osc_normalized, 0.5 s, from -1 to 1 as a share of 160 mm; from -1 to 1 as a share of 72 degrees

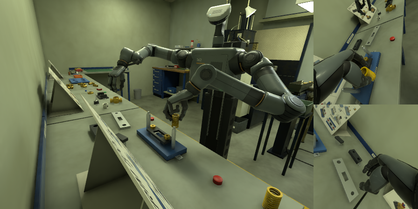R 563 -317 1037, 1 0 -100, 97 26 1, 29, tips 17 24 123, 26 70 125, 6 70 125, -13 40 67. L 507 84 972, -1 0 -100, -59 81 1, 24, tips 16 -28 123, 25 -68 124, 6 -69 124, -13 -42 57. Base. Camera 998 480 1232, -65 -69 -31, -73 68 2

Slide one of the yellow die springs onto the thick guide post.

[0.000, 0.000, 0.000, 0.000, 0.000, 0.000, 0.39, 0.000, 0.000, 0.000, 0.000, 0.000, 0.000, 0.000, 0.000, 0.000, 0.000, 0.000, 0.000, 0.229, -0.580, 0.341, 0.004, -0.006, 0.319, 0.80, 0.000, 0.000, 0.000, 0.000, 0.000, 0.000, 0.000, 0.000, 0.000, 0.000, 0.000, 0.000, 0.000, 0.000, 0.000]
